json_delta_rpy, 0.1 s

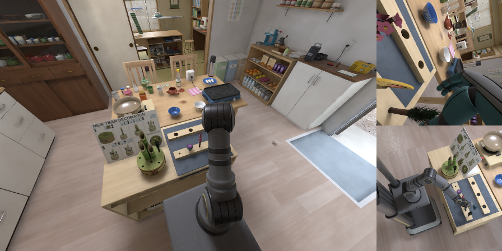R 481 -274 182, -4 -43 -90, 100 -9 0, 62, tips 13 2 105, 17 76 106, 3 77 106. Base. Camera 14 129 847, 63 -25 -73, -36 -93 0

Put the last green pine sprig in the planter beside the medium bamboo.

{"arm": {"position": {"x": 0.5, "y": -0.1, "z": 0.1}}}
